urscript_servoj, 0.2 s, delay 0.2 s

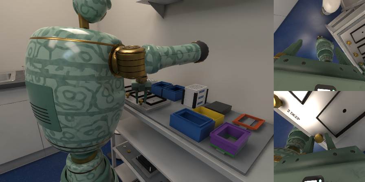R joints 106 36 -112 134 107 -88 88, 333 -127 57, 2 0 -100, 59 -81 1, 36. L joints 134 75 -109 123 147 -121 106, 380 345 219, 1 0 -100, 29 -96 0, 110. Torso joints 307. Base. Camera -361 -533 400, 80 50 -33, 53 -85 1
servoj([1.8540, 0.6274, -1.9485, 2.3422, 1.8723, -1.5298, 1.5342]) # right
rq_move(171) # right
servoj([2.3378, 1.3054, -1.9096, 2.1452, 2.5604, -2.1076, 1.8434]) # left
rq_move(0) # left
set_torso([0.307])
set_base([0.000, 0.000, 0.0000])

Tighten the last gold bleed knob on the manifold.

servoj([1.7821, 0.6485, -1.8762, 2.3477, 1.8789, -1.6153, 0.6669]) # right
